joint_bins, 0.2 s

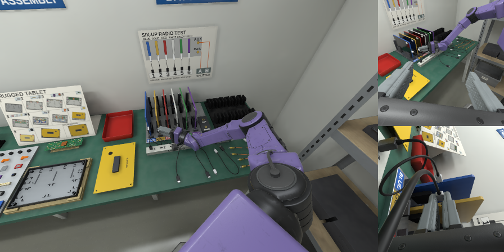R joints 60 57 71 76 98 -53 -77, 634 -321 894, 92 40 0, 0 0 100, 12. L joints 149 108 41 127 -14 -76 128, 383 217 1187, 13 -95 -29, -98 -8 -18, 94. Torso joints 819. Base. Head -42 47. Camera 109 -54 1535, 51 -46 -73, -67 -74 0

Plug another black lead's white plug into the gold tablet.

127 127 129 125 130 125 128 0 128 128 128 128 128 128 128 255 128 128 128 128 128 128
